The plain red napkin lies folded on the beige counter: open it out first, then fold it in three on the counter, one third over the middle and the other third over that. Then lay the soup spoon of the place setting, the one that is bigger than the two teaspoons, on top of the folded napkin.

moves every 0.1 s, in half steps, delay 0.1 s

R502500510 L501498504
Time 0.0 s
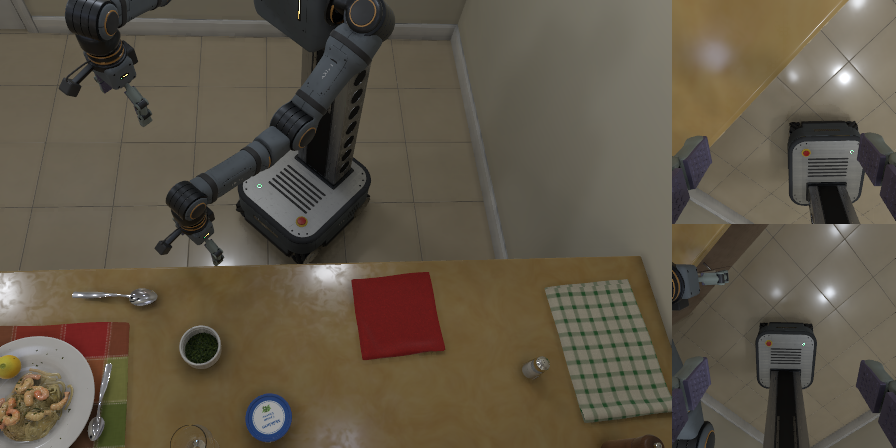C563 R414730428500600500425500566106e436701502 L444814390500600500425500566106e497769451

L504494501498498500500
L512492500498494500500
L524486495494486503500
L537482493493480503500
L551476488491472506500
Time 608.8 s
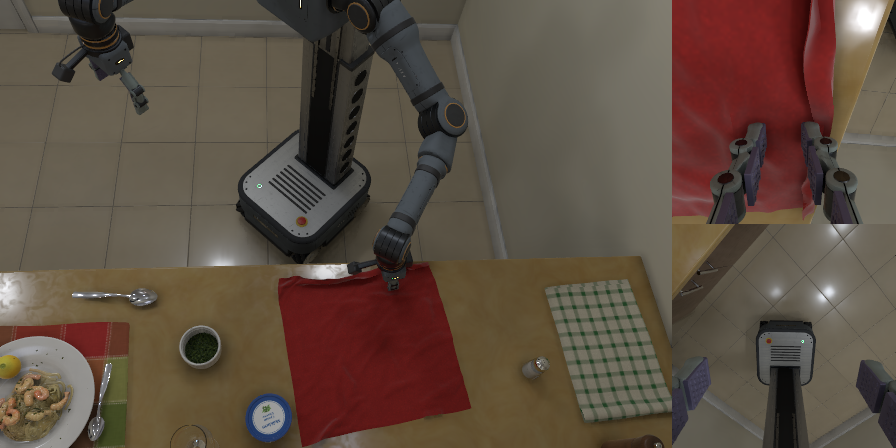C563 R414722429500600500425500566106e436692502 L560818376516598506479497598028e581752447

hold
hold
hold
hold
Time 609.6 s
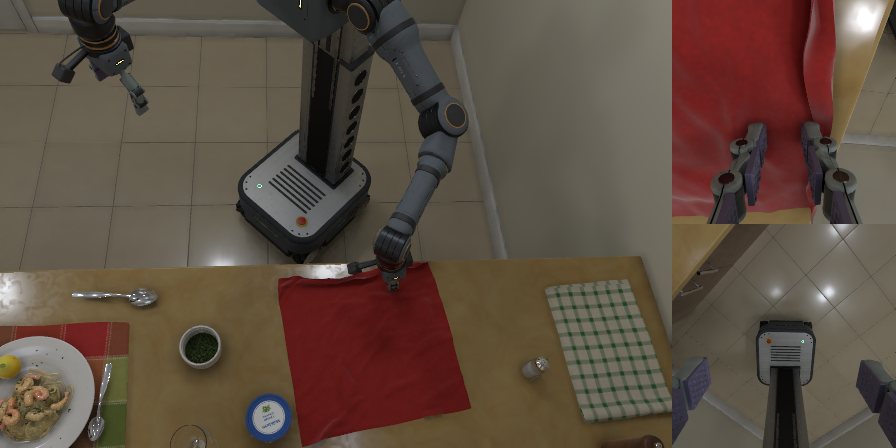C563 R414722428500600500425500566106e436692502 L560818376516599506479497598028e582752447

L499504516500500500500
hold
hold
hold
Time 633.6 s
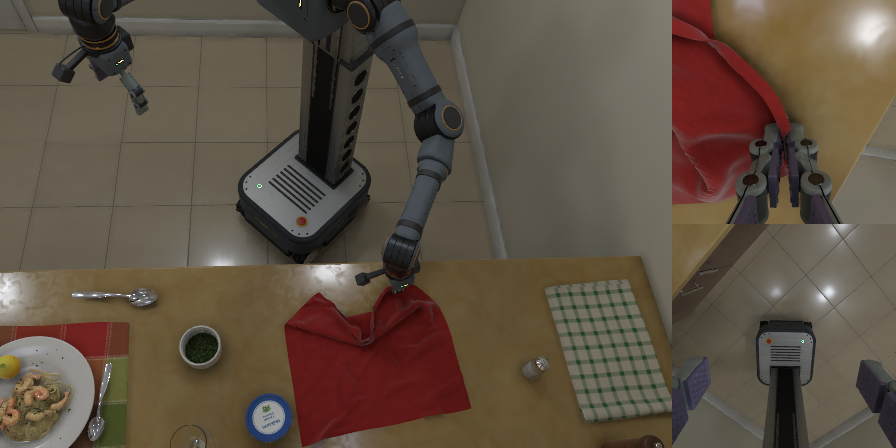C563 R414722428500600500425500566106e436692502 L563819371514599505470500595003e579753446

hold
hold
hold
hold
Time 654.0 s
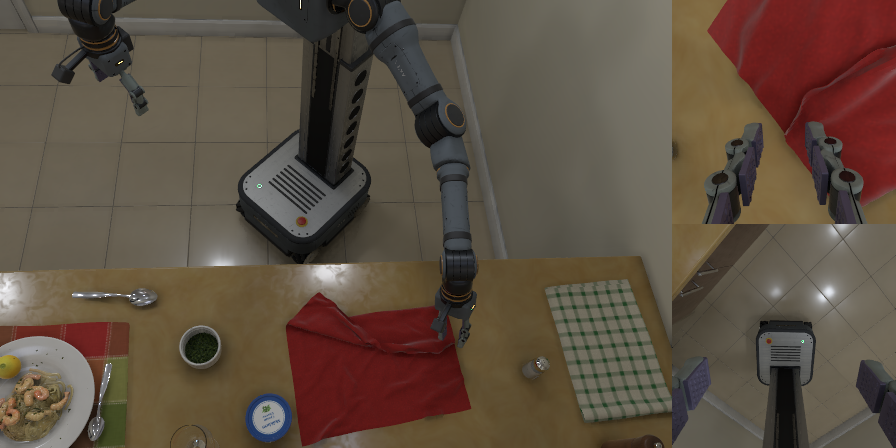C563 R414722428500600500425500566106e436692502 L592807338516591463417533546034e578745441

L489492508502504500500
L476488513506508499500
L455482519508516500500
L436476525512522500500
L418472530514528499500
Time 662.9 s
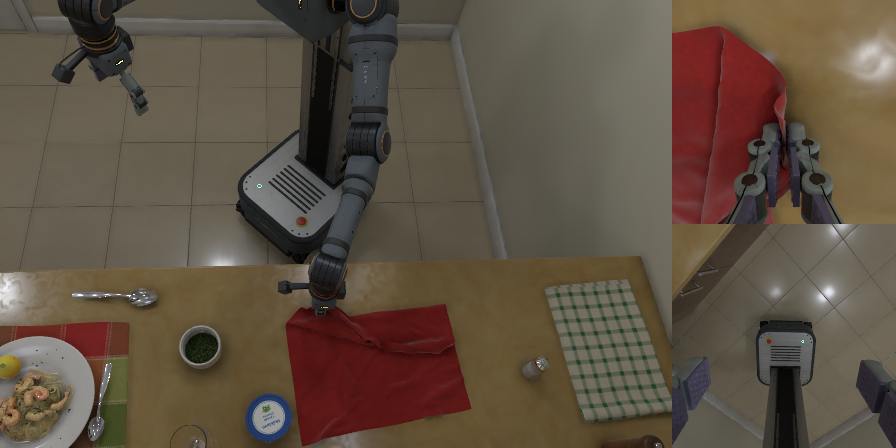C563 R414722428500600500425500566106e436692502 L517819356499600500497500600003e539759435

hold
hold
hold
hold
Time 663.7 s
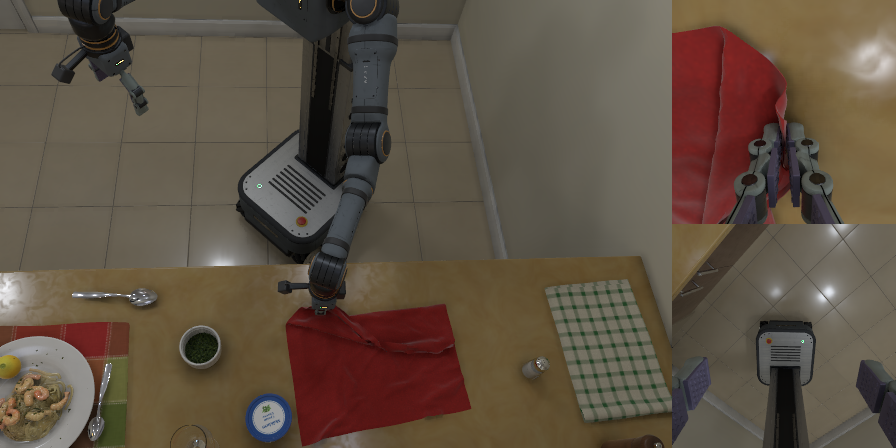C563 R414722428500600500425500566106e436692502 L517819356499600500497500600004e539759435

hold
hold
hold
L501492504
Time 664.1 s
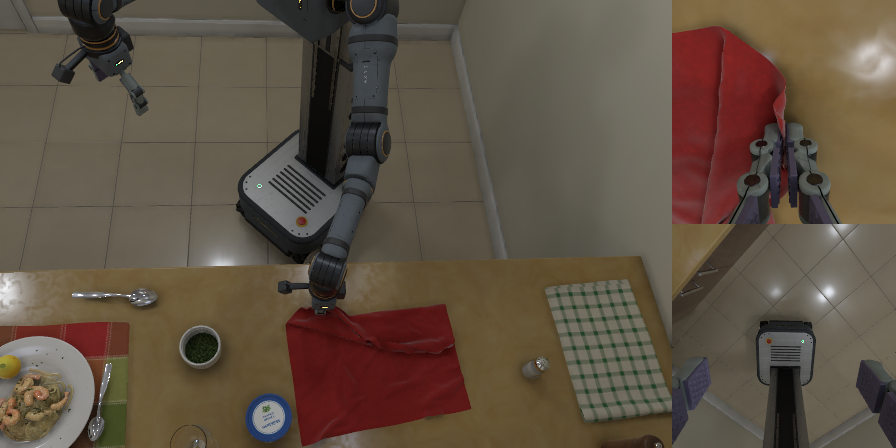C563 R414722428500600500425500566106e436692502 L517819356499600500497500600002e539759435

L498486502498502500500
L498476498496504501500
L497466496494506501500
L496456491492508500500
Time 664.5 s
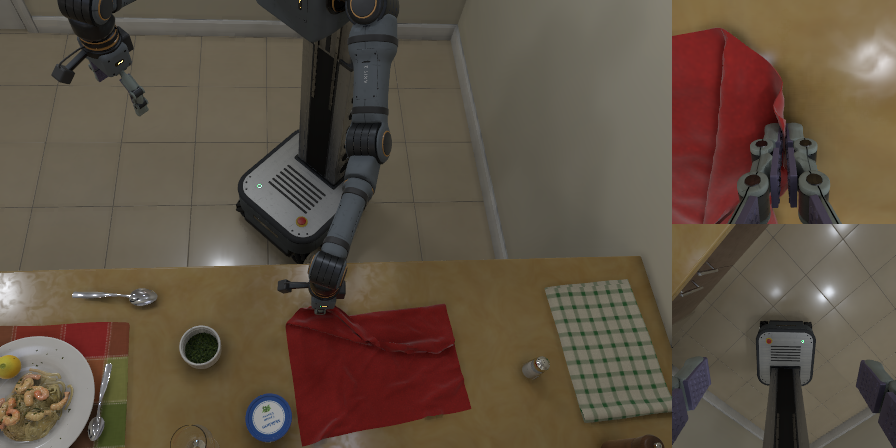C563 R414722428500600500425500566106e436692502 L517817356499600499498501600003e540759435

L495450487490510500500
L492448481488512500500
L490450478484516501500
L486452472482518499500
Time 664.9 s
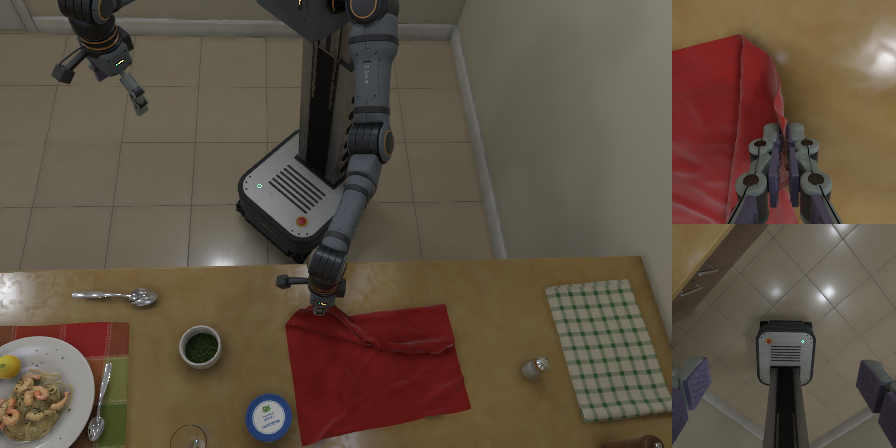C563 R414722428500600500425500566106e436692502 L516810353499600494504506600003e541759435

L486456470480520500500
L485462466477522498500
L485466464475524499500
L485472464477524498500
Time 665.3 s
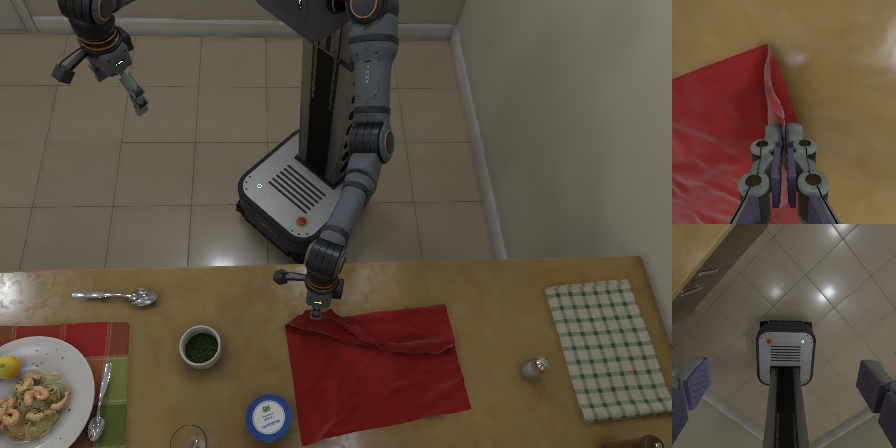C563 R414722428500600500425500566106e436692502 L514804348498599484514516598003e541758435

L488478468479522498500
L489484474482518499500
L492488481485514499500
L494492489
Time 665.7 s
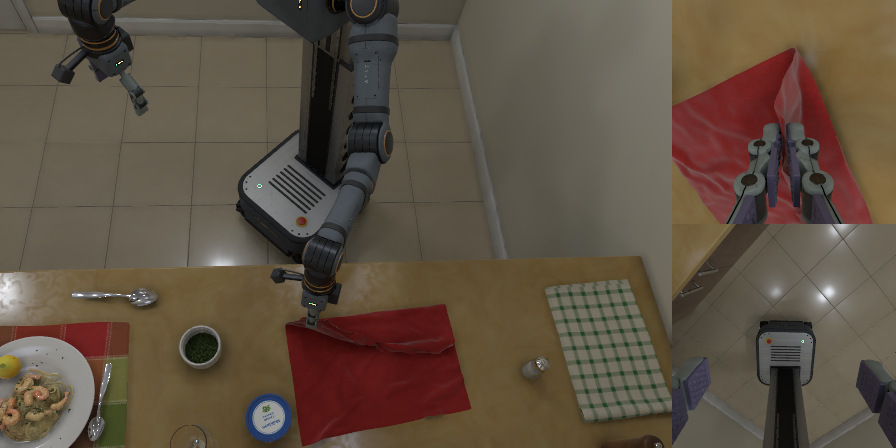C563 R414722428500600500425500566106e436692502 L512801343496597474525526593004e540758434

hold
L498496500
L500496502498500500500
L501496504
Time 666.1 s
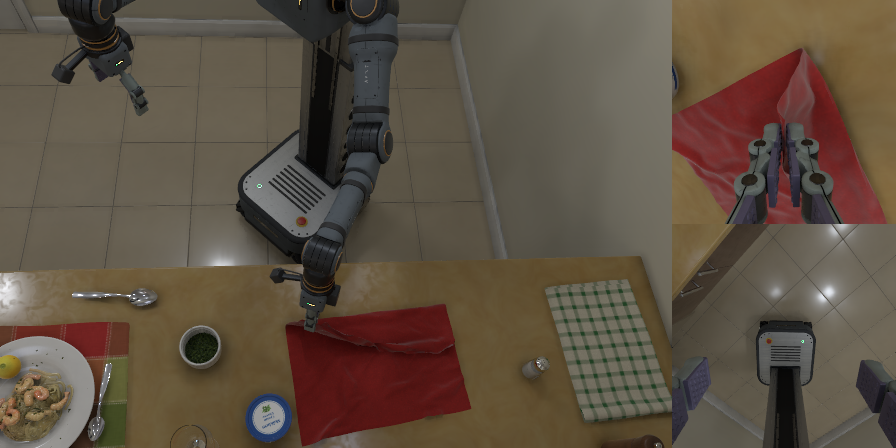C563 R414722428500600500425500566106e436692502 L511801342496596472528528592004e540758434

hold
hold
hold
hold
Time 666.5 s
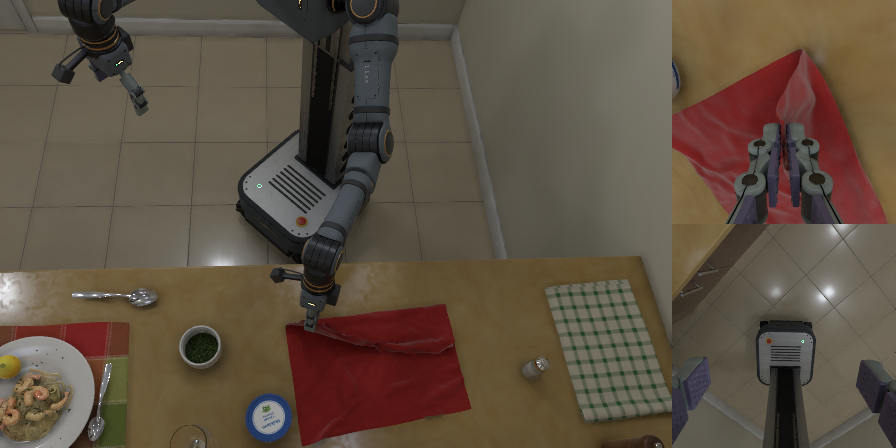C563 R414722428500600500425500566106e436692502 L511801342496596471527529592003e541758435

hold
hold
hold
hold
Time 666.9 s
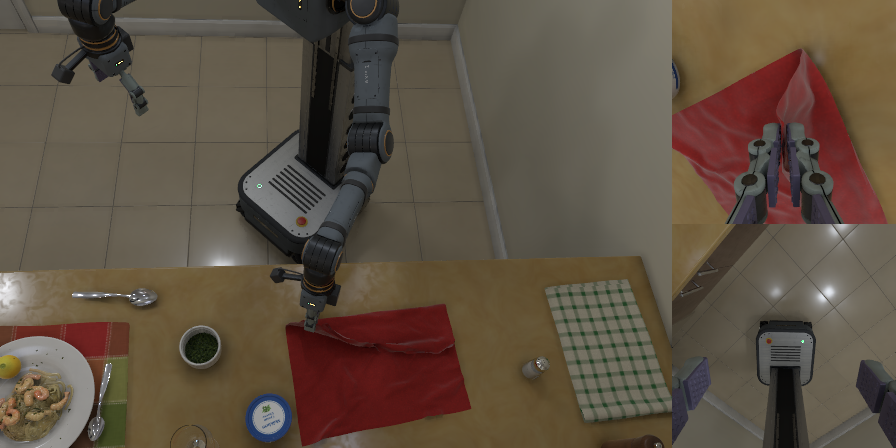C563 R414722428500600500425500566106e436692502 L511801342496596471527529592004e541758435

hold
hold
hold
hold
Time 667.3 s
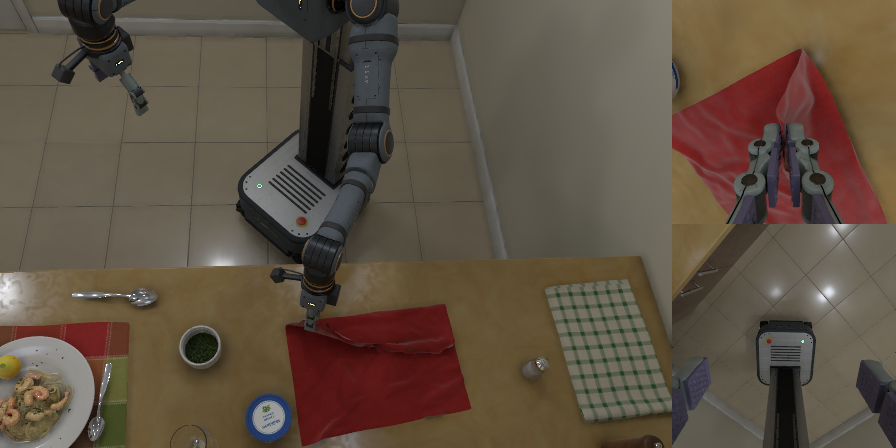C563 R414722428500600500425500566106e436692502 L511801342496596471527529592004e541758435

hold
hold
hold
hold
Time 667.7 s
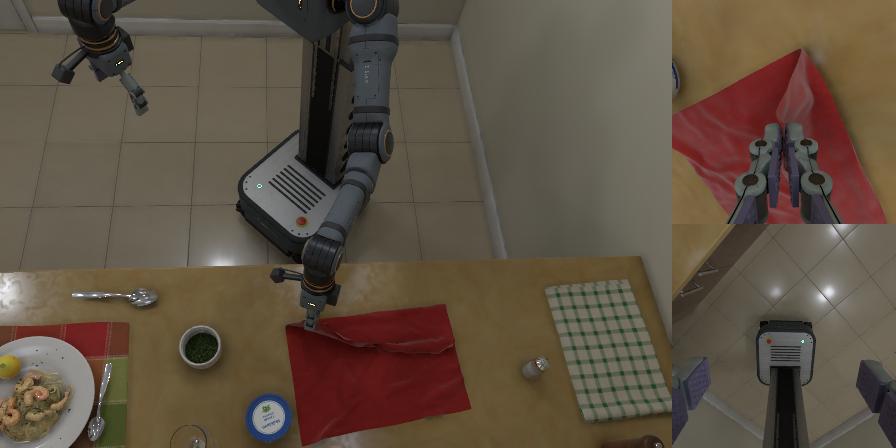C563 R414722428500600500425500566106e436692502 L511801342496596471527529592004e541758435

hold
hold
hold
hold
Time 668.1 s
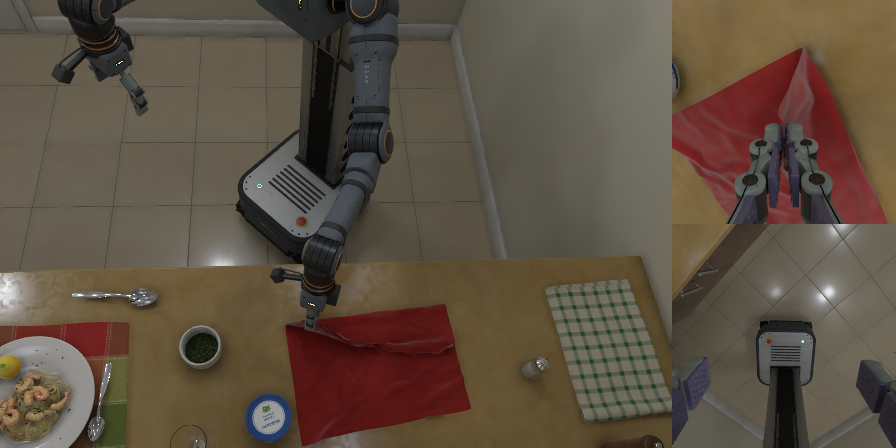C563 R414722428500600500425500566106e436692502 L511801342496596471527529592005e541758435

hold
hold
hold
hold
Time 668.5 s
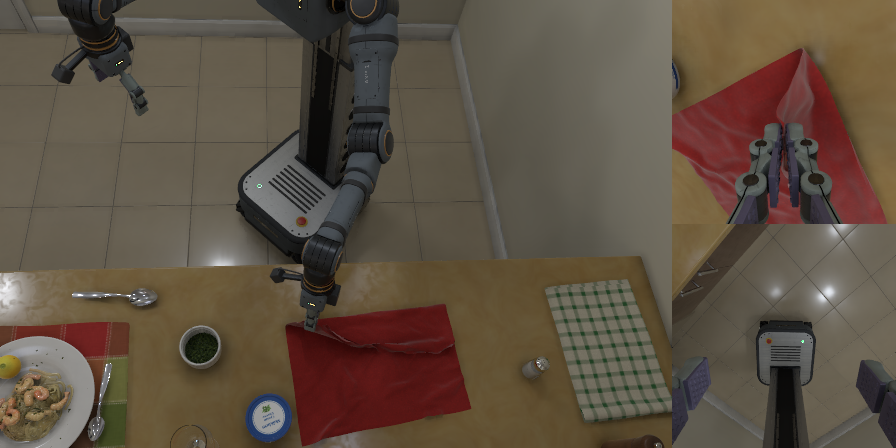C563 R414722428500600500425500566106e436692502 L511801342496596471527529592004e541758435

hold
hold
hold
hold
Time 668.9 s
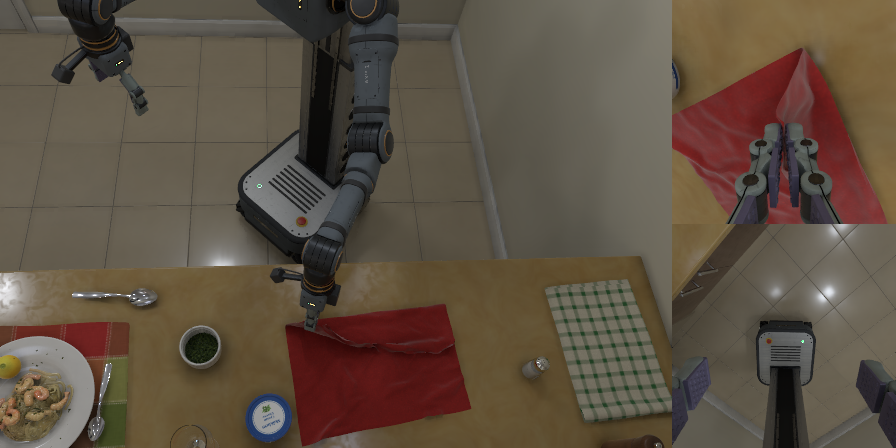C563 R414722428500600500425500566106e436692502 L511801342496596471527529592004e541758435

hold
hold
hold
hold
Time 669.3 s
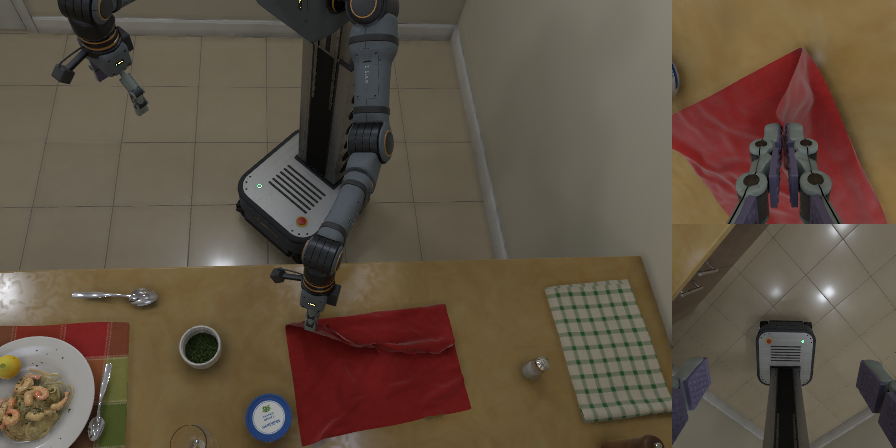C563 R414722428500600500425500566106e436692502 L511801342496596471527529592002e541758435

hold
hold
hold
hold
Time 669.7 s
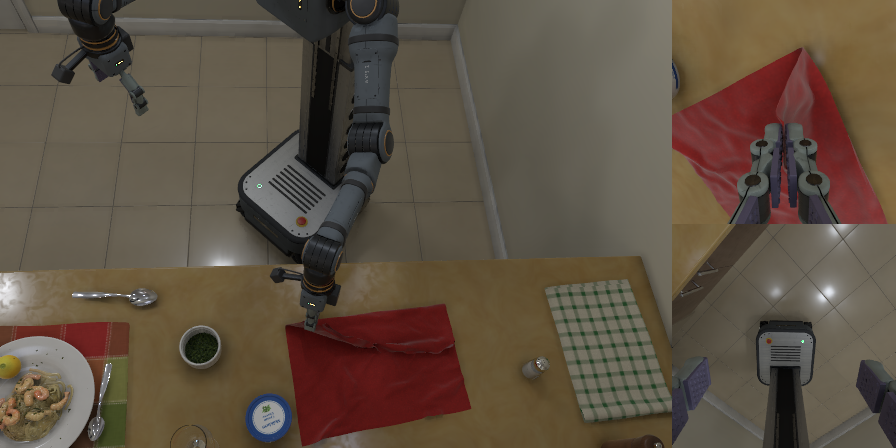C563 R414722428500600500425500566106e436692502 L511801342496596471527529592002e541758435

hold
hold
hold
hold
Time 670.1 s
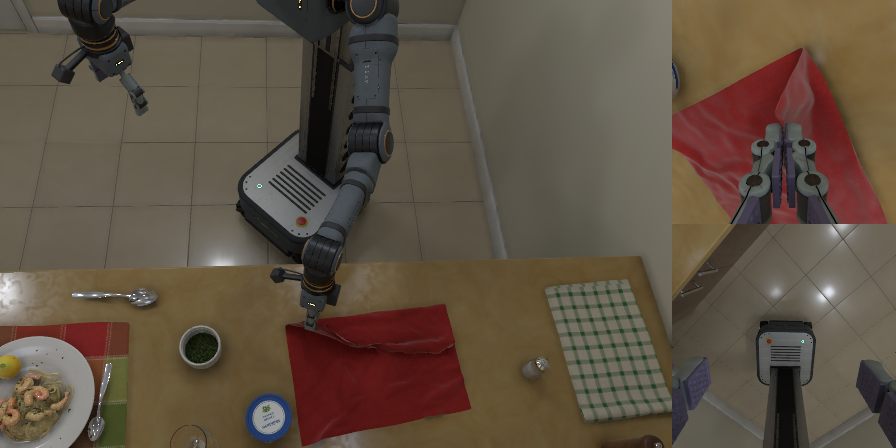C563 R414722428500600500425500566106e436692502 L511801342496596471527529592003e541758435

hold
hold
hold
hold
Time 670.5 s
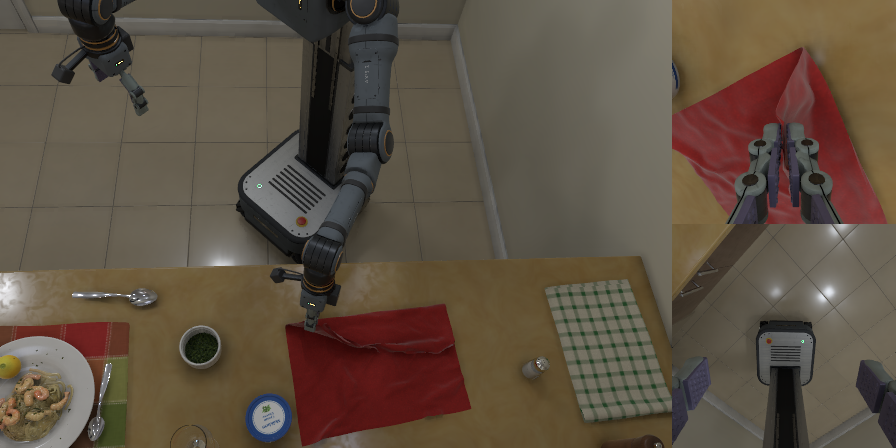C563 R414722428500600500425500566106e436692502 L511801342496596471527529592004e541758435

hold
hold
hold
hold
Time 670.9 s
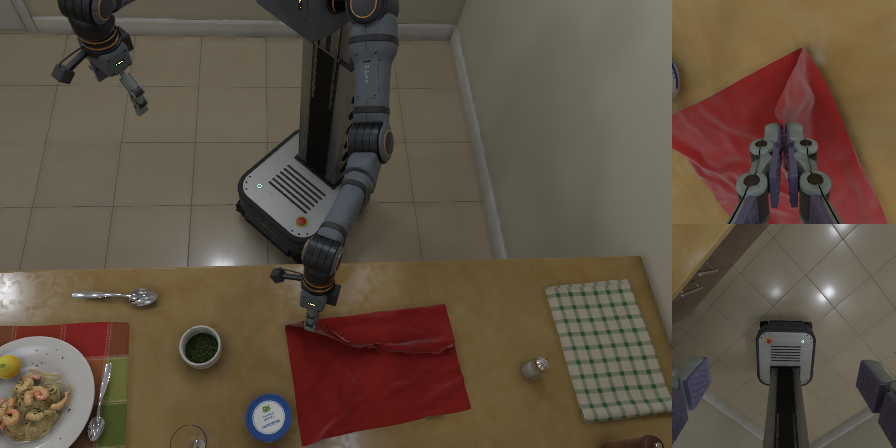C563 R414722428500600500425500566106e436692502 L511801342496596471527529592003e541758435

hold
hold
hold
hold
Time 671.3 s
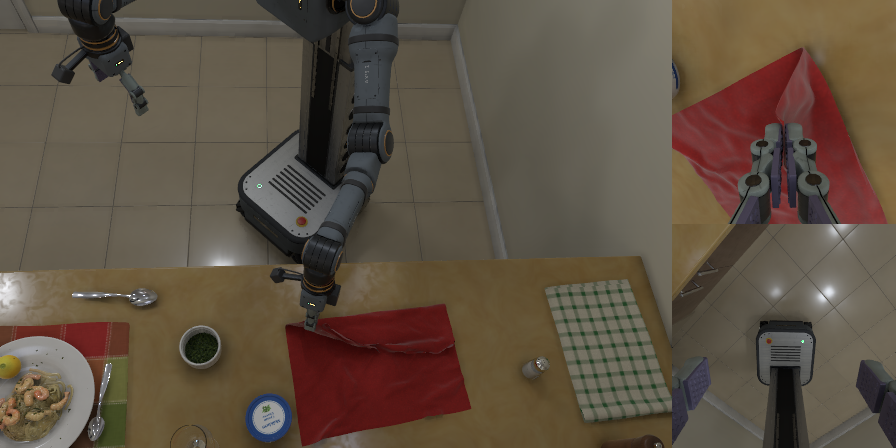C563 R414722428500600500425500566106e436692502 L511801342496596471527529592003e541758435

hold
hold
hold
hold
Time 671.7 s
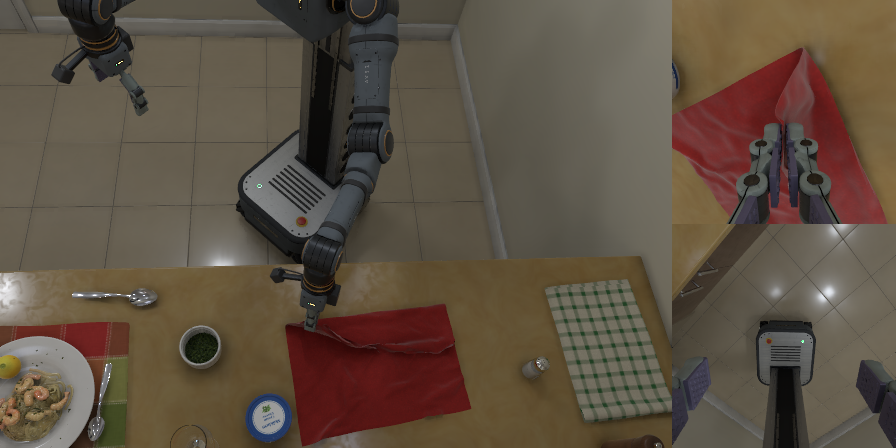C563 R414722428500600500425500566106e436692502 L511801342496596471527529592003e541758435

hold
hold
hold
L498500498498504500500
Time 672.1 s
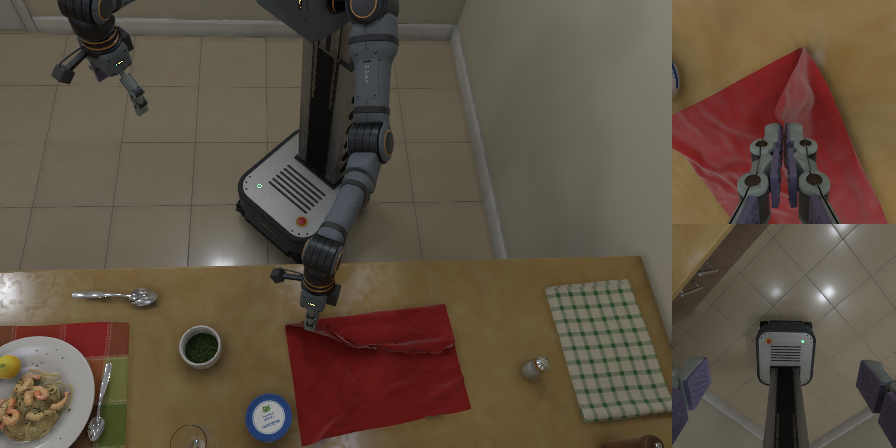C563 R414722428500600500425500566106e436692502 L511801342496596471527529592003e541758435

L495502493494506499500
L491506483489510498500
L489508476485514497500
L486516468481520496500
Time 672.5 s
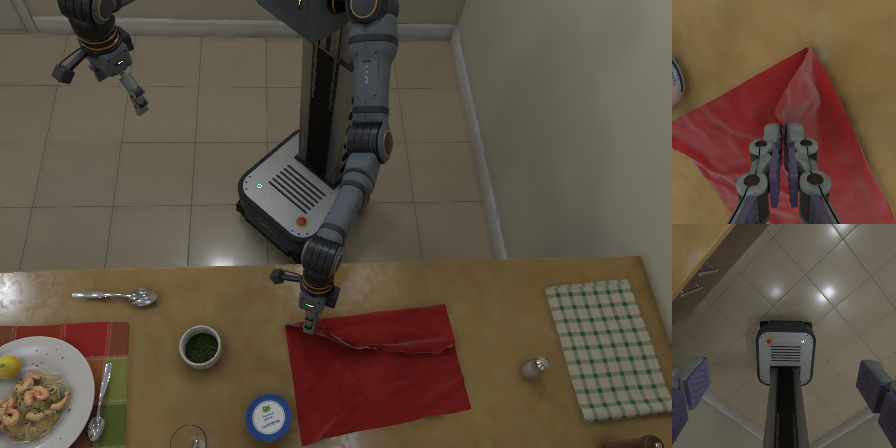C563 R414722428500600500425500566106e436692502 L511802340495595469530531590003e540758435

L485520464477522496500
L485528462477522494500
L485532464477522494500
L484536469478520494500
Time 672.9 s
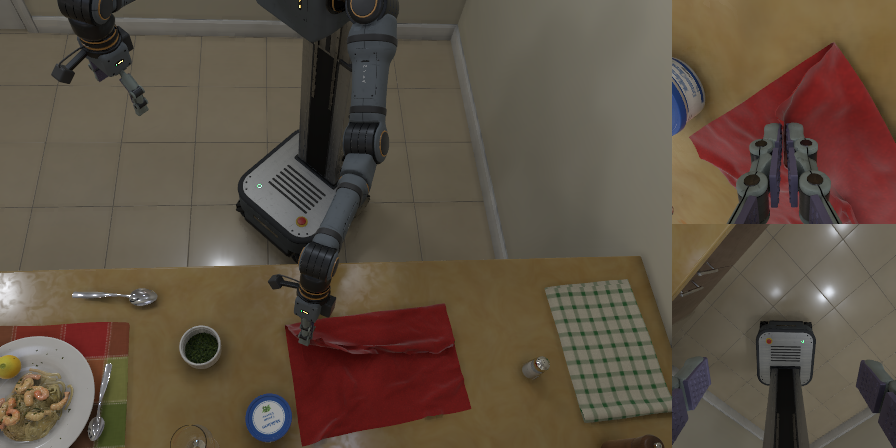C563 R414722428500600500425500566106e436692502 L508806334494591460541539582003e538758435

L486538470479518496500
L489536476481516496500
L490532480483512497500
L493526485485510497500
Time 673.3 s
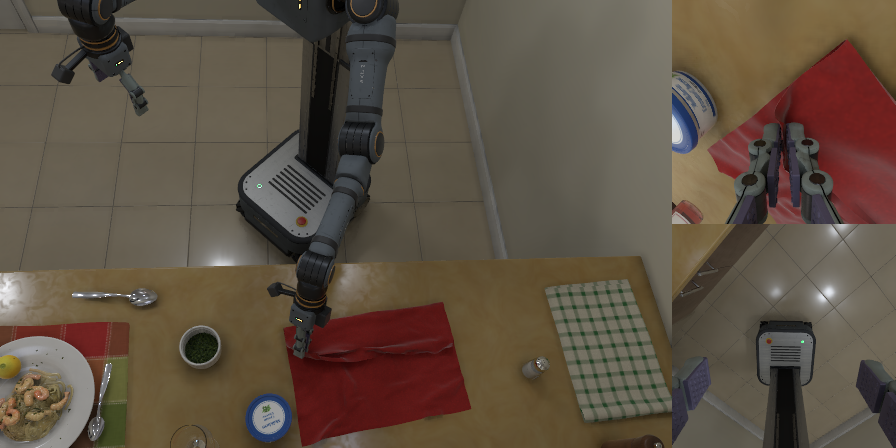C563 R414722428500600500425500566106e436692502 L506812329492587451549546574004e535759435

L496520491487506498500
hold
L498504500
hold
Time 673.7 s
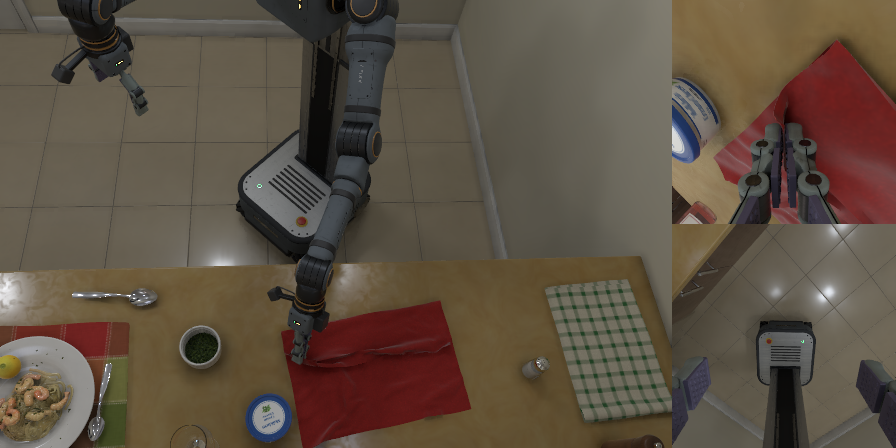C563 R414722428500600500425500566106e436692502 L505815327491584447552550569003e534759436

hold
hold
hold
hold
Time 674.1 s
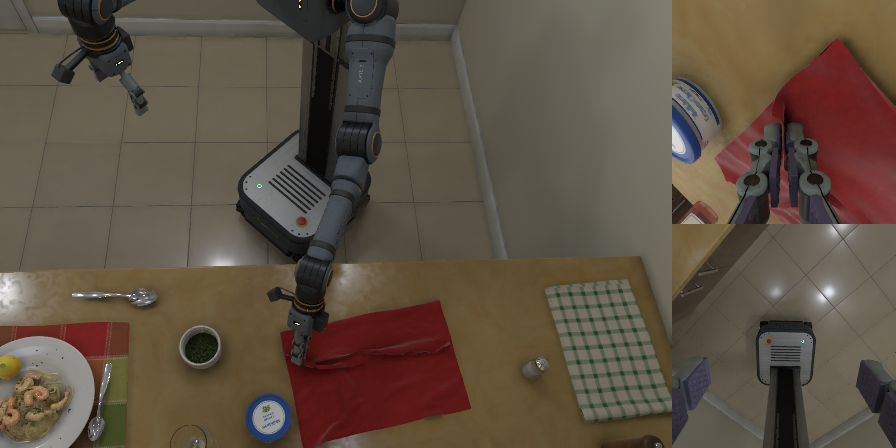C563 R414722428500600500425500566106e436692502 L505815327491584446552550569003e534759436

hold
hold
hold
hold
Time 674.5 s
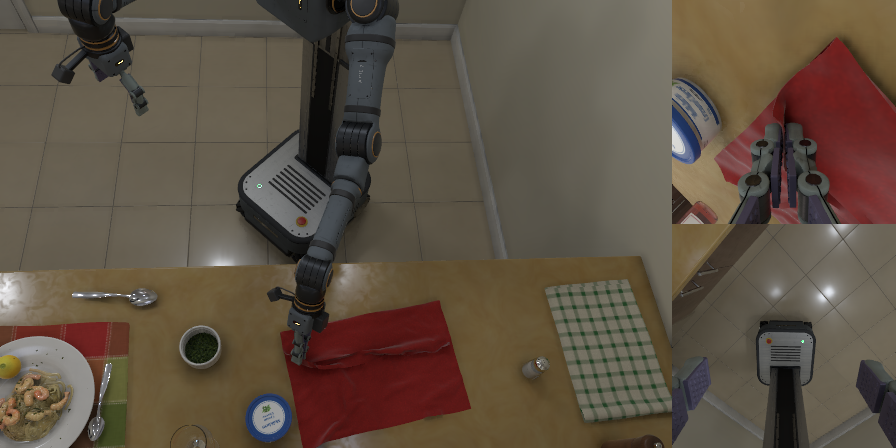C563 R414722428500600500425500566106e436692502 L505815327491584446552550569003e534759436

hold
hold
hold
hold
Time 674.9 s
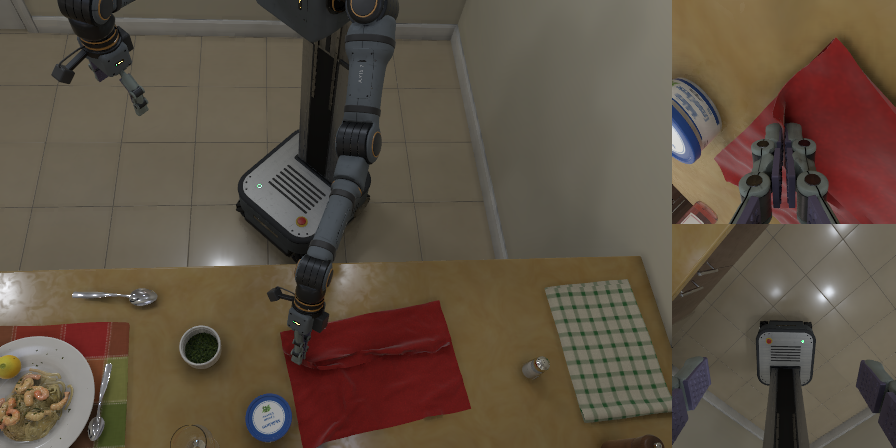C563 R414722428500600500425500566106e436692502 L505815327491584446552550569003e534759436

hold
hold
hold
hold
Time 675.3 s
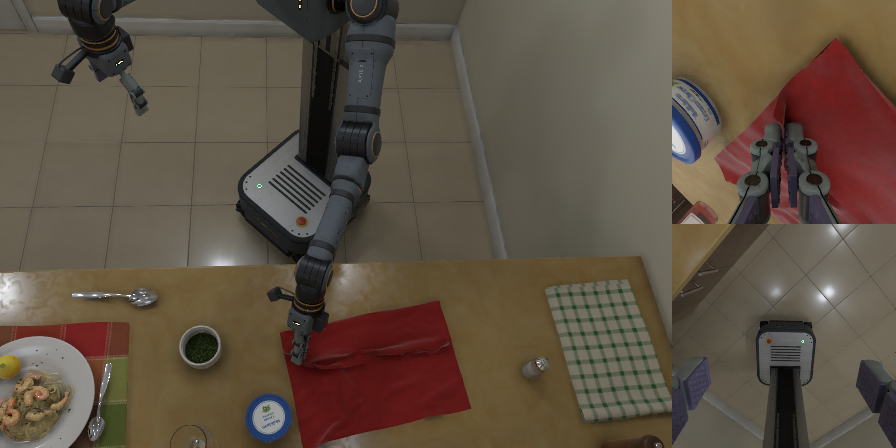C563 R414722428500600500425500566106e436692502 L505815327491584446552550569003e534759436

hold
hold
hold
hold
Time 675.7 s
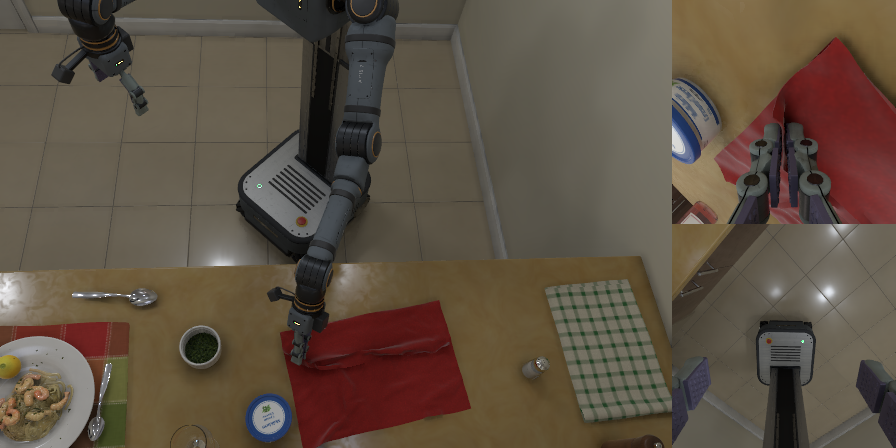C563 R414722428500600500425500566106e436692502 L505815327491584446552550569003e534759436

hold
hold
hold
hold
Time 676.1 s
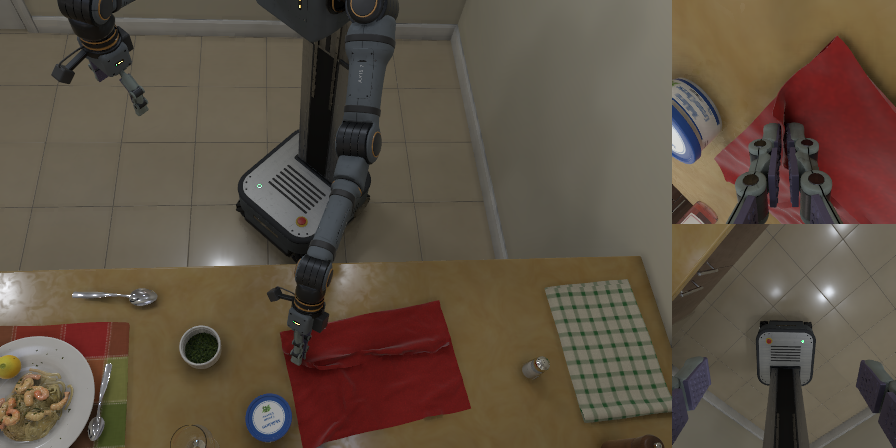C563 R414722428500600500425500566106e436692502 L505815327491584446552550569003e534759436

hold
hold
hold
hold
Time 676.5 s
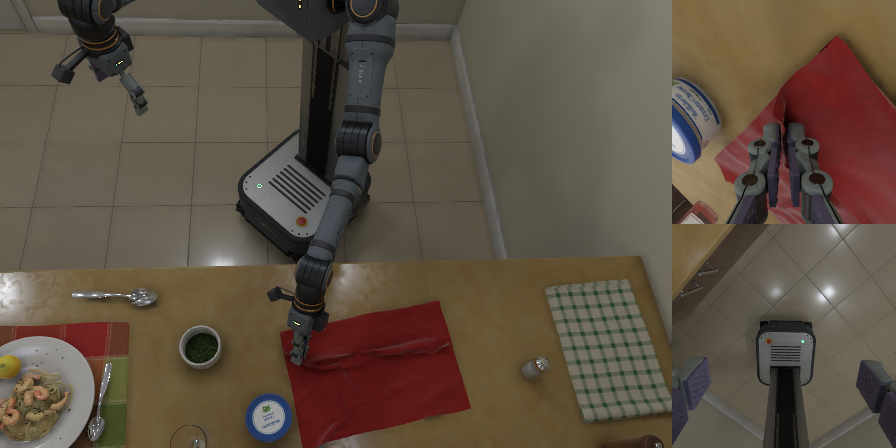C563 R414722428500600500425500566106e436692502 L505815327491584446552550569004e534759436

hold
hold
hold
hold
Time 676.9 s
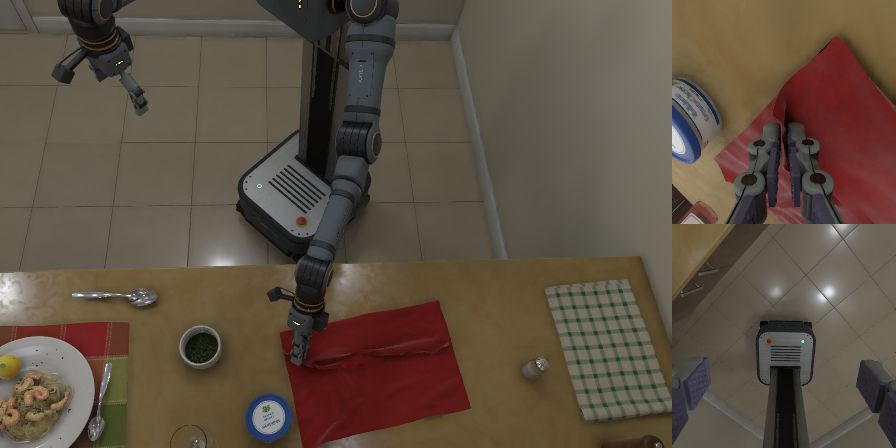C563 R414722428500600500425500566106e436692502 L505815327491584446552550569003e534759436

hold
hold
hold
hold
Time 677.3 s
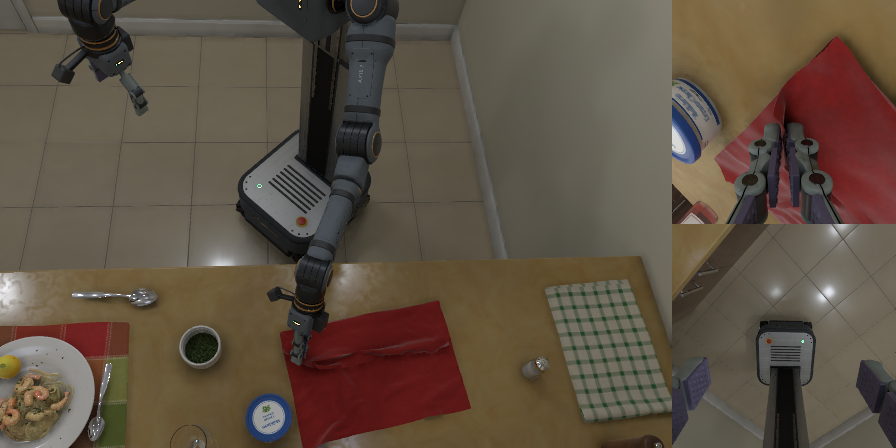C563 R414722428500600500425500566106e436692502 L505815327491584446552550569004e534759436

hold
hold
hold
hold
